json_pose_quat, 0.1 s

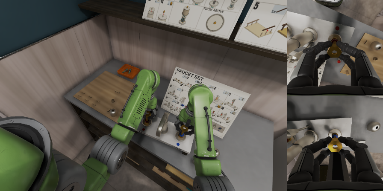R 491 -54 966, 0 0 -100, -12 -99 0, 14, tips 19 -15 146, 18 15 146, -18 14 146, -18 -14 146. L 510 151 966, 0 0 -100, -10 100 0, 9, tips 19 10 146, 18 -15 146, -18 -17 146, -18 14 146. Base. Head 20 49. Camera 107 27 1602, 62 22 -75, 34 -94 0
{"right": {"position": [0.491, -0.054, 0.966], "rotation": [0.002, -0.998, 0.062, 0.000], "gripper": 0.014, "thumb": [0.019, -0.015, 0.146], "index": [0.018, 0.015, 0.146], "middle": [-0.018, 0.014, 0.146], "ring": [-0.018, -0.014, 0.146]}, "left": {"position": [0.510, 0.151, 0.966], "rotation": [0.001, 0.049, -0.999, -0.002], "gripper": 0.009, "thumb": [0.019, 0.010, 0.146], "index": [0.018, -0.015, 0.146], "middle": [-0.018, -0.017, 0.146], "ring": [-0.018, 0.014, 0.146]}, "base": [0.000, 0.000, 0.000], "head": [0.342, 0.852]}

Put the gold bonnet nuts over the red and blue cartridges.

{"right": {"position": [0.490, -0.053, 0.949], "gripper": 0.000, "thumb": [0.019, 0.000, 0.140], "index": [0.019, -0.009, 0.134], "middle": [-0.017, -0.010, 0.135], "ring": [-0.017, 0.011, 0.134]}, "left": {"position": [0.509, 0.151, 0.949], "gripper": 0.000, "thumb": [0.018, -0.004, 0.139], "index": [0.018, 0.008, 0.135], "middle": [-0.018, 0.005, 0.136], "ring": [-0.018, -0.009, 0.135]}}
